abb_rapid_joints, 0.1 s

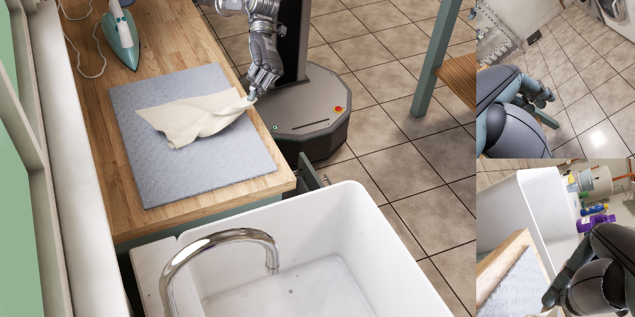R joints 22 23 95 -3 -67 -12, 737 -470 979, 22 -55 -81, 97 19 14, 0, tips 7 58 146, 22 47 144, 7 55 74, -12 51 67, -26 50 60. L joints 32 13 97 9 -91 10, 729 266 1005, 0 0 -100, -100 0 0, 114, tips 18 13 147, 25 -124 148, 5 -124 149, -15 -125 145, -33 -123 122. Torso joints 869. Camera 1721 -848 1879, -64 21 -73, 34 94 -3
T_ROB_R: MoveAbsJ [22.3,23.1,94.6,-3.4,-66.7,-12.4], vmax, fine, tool0;
T_ROB_R: g_MoveTo 0.0;
T_ROB_R: Set_thumb [7.3,58.1,145.7];
T_ROB_R: Set_index [22.3,46.8,144.1];
T_ROB_R: Set_middle [7.3,55.3,74.5];
T_ROB_R: Set_ring [-11.9,51.2,66.6];
T_ROB_R: Set_little [-26.3,49.6,60.4];
T_ROB_L: MoveAbsJ [32.3,12.9,96.7,9.3,-90.7,10.2], vmax, fine, tool0;
T_ROB_L: g_MoveTo 114.2;
T_ROB_L: Set_thumb [17.9,12.6,147.0];
T_ROB_L: Set_index [25.1,-124.1,148.4];
T_ROB_L: Set_middle [4.8,-124.5,149.1];
T_ROB_L: Set_ring [-14.9,-125.3,144.6];
T_ROB_L: Set_little [-33.4,-122.9,122.4];
Set_torso [868.6];

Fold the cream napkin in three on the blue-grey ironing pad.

T_ROB_R: MoveAbsJ [23.5,22.0,87.4,-0.8,-58.2,-13.2], vmax, fine, tool0;
T_ROB_R: Set_thumb [19.2,73.8,140.8];
T_ROB_R: Set_index [24.1,39.2,140.4];
T_ROB_R: Set_middle [7.4,53.9,74.7];
T_ROB_R: Set_ring [-12.0,51.4,66.4];
T_ROB_R: Set_little [-25.7,49.3,60.5];
